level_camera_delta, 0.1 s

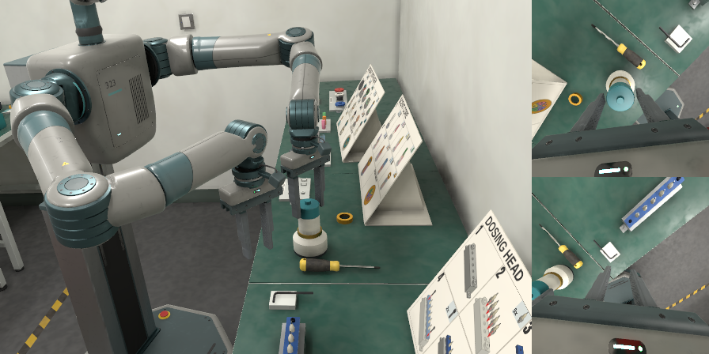R -70 612 907, 0 100 0, -82 0 -58, 44. L 57 646 1129, 0 100 0, -77 0 -63, 74. Base. Camera 780, -4 44 90, 100 9 0

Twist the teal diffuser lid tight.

R500500500500500500500 L501501500500428500500 B500500500
